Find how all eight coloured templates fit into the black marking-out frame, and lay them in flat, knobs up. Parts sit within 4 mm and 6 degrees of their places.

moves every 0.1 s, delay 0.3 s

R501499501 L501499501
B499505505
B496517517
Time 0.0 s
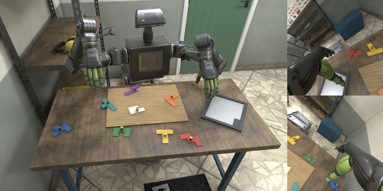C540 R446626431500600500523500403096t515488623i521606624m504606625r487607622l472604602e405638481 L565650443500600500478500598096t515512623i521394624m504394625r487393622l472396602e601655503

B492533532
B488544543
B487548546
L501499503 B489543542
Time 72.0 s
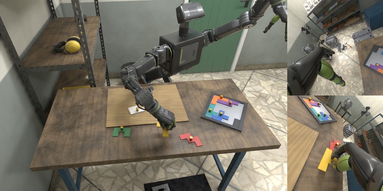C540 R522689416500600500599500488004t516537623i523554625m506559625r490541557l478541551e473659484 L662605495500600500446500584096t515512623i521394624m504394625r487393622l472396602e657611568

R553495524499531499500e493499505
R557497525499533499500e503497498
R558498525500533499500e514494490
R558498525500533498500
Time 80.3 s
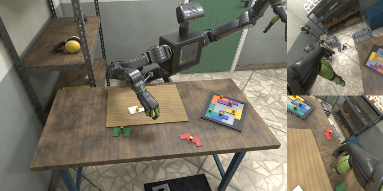C540 R501685433501600499575498434029t515525625i524568626m506569625r490540566l479539559e450666509 L662605496500600500446500584096t515512623i521394624m504394625r487393622l472396602e657611568

R452512491500483501500
R465517494500488502500
R483517497500494502500
R495513500500498502500
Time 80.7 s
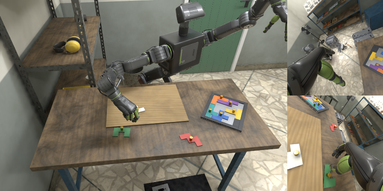C540 R474686428502600500592498460029t515525625i524568626m506569625r490540566l479539559e452662505 L662605496500600500446500584096t515512623i521394624m504394625r487393622l472396602e657611568

R500506501
hold
hold
hold
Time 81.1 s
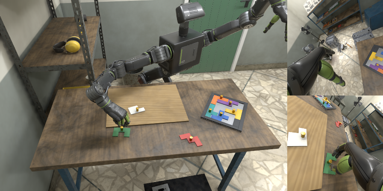C540 R465694426501600500596499471029t515525625i524568626m506569625r490540566l479539559e455659501 L662605495500600500446500584096t515512623i521394624m504394625r487393622l472396602e657611568

hold
hold
R500499502
hold
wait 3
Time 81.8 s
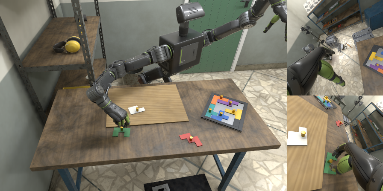C540 R465694426500600500596500471029t515525625i524568626m506569625r490540566l479539559e455659501 L662605495500600500446500584096t515512623i521394624m504394625r487393622l472396602e657611568

R501498501
R502498502
R502498502
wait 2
R501507501
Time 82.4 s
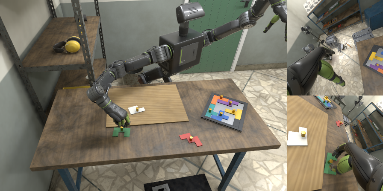C540 R465694426500600500596500471029t515525625i524568626m506569625r490540566l479539559e455659501 L662605495500600500446500584096t515512623i521394624m504394625r487393622l472396602e657611568

R502516501
R501518501
R500514501
R500508502
hold
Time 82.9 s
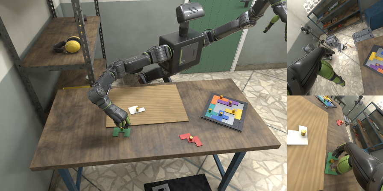C540 R465698426500600500596500471029t515525625i524568626m506569625r490540566l479539559e455660502 L662605496500600500446500584096t515512623i521394624m504394625r487393622l472396602e657611568

hold
hold
Rt500512500i500488500m500489501
hold
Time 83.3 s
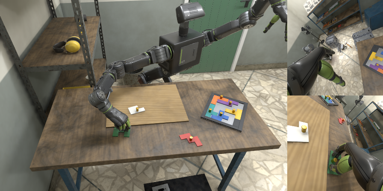C540 R465702426500600500596500471029t515525625i524568626m506569625r490540566l479539559e454661502 L662605495500600500446500584096t515512623i521394624m504394625r487393622l472396602e657611568

Rt500506500i500493500m500492500
Rt500502499i499497499
Rt501508498i499496499m500496498r500500499l500500499
Rt501513496i499493498m499494497r500500497l501500497
R501497501t501509497i499496499m499495498
